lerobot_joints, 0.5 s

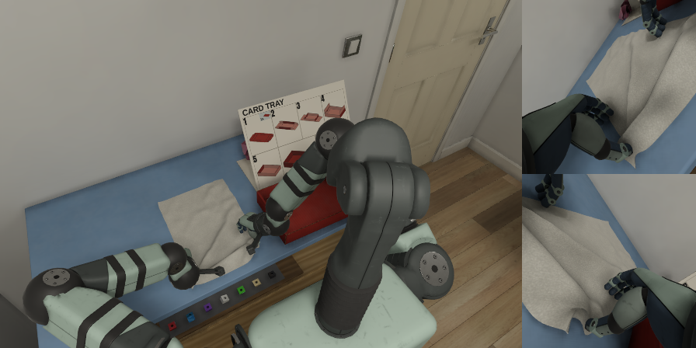R joints 120 1 33 116 30 33 1, 481 -51 15, 7 1 -100, 97 21 7, 52, tips 12 3 104, 18 68 105, 3 68 105, -10 69 102. L joints 102 41 57 127 52 46 -20, 456 151 15, 6 -1 -100, -99 10 -7, 52, tips 13 -4 104, 18 -68 105, 3 -68 105, -11 -69 102. Torso joints 765. Base. Camera -87 206 911, 62 -33 -71, -47 -88 0
{"right_j1.pos": 120.3, "right_j2.pos": 1.2, "right_j3.pos": 33.0, "right_j4.pos": 116.5, "right_j5.pos": 29.9, "right_j6.pos": 33.4, "right_j7.pos": 0.8, "right_grip.pos": 65, "right_thumb_x.pos": 12.4, "right_thumb_y.pos": 3.0, "right_thumb_z.pos": 104.0, "right_index_x.pos": 17.5, "right_index_y.pos": 67.8, "right_index_z.pos": 105.0, "right_middle_x.pos": 3.2, "right_middle_y.pos": 67.9, "right_middle_z.pos": 105.3, "right_ring_x.pos": -10.4, "right_ring_y.pos": 68.7, "right_ring_z.pos": 102.4, "left_j1.pos": 102.4, "left_j2.pos": 40.7, "left_j3.pos": 57.3, "left_j4.pos": 126.9, "left_j5.pos": 51.8, "left_j6.pos": 46.0, "left_j7.pos": -19.7, "left_grip.pos": 64, "left_thumb_x.pos": 12.8, "left_thumb_y.pos": -4.0, "left_thumb_z.pos": 104.1, "left_index_x.pos": 17.8, "left_index_y.pos": -68.4, "left_index_z.pos": 105.0, "left_middle_x.pos": 3.2, "left_middle_y.pos": -68.5, "left_middle_z.pos": 105.0, "left_ring_x.pos": -10.6, "left_ring_y.pos": -68.7, "left_ring_z.pos": 102.3, "t1.pos": 764.6, "forward.pos": 0.0, "left.pos": 0.0, "turn_left.pos": 0.0}

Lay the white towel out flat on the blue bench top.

{"right_j1.pos": 126.1, "right_j2.pos": 3.2, "right_j3.pos": 34.3, "right_j4.pos": 120.8, "right_j5.pos": 30.2, "right_j6.pos": 32.1, "right_j7.pos": 0.8, "right_grip.pos": 45, "right_thumb_x.pos": 12.6, "right_thumb_y.pos": 6.3, "right_thumb_z.pos": 104.7, "right_index_x.pos": 17.5, "right_index_y.pos": 68.2, "right_index_z.pos": 105.0, "right_middle_x.pos": 3.2, "right_middle_y.pos": 68.3, "right_middle_z.pos": 105.1, "right_ring_x.pos": -10.3, "right_ring_y.pos": 69.4, "right_ring_z.pos": 102.5, "left_j1.pos": 106.8, "left_j2.pos": 42.2, "left_j3.pos": 59.9, "left_j4.pos": 130.3, "left_j5.pos": 56.7, "left_j6.pos": 42.6, "left_j7.pos": -17.0, "left_grip.pos": 58, "left_thumb_x.pos": 12.7, "left_thumb_y.pos": -9.9, "left_thumb_z.pos": 104.1, "left_index_x.pos": 17.8, "left_index_y.pos": -68.0, "left_index_z.pos": 105.0, "left_middle_x.pos": 3.3, "left_middle_y.pos": -67.9, "left_middle_z.pos": 105.0, "left_ring_x.pos": -10.5, "left_ring_y.pos": -68.2, "left_ring_z.pos": 102.3, "t1.pos": 767.1, "forward.pos": -0.2, "left.pos": 0.0, "turn_left.pos": 0.0}
